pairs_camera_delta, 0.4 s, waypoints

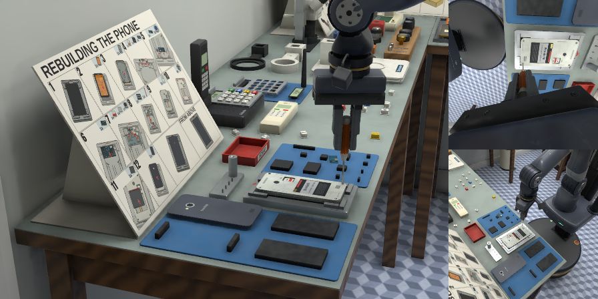R 201 -13 1140, 1 92 40, -100 0 2, 13. Base. Camera 537, -2 -92 -39

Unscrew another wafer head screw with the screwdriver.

position x=-1 y=+3 z=+0 rotation rx=-0.8 ry=-47.3 rz=-20.6 grip=-13 | base forward=+0 left=+0 turn_left=+0.0
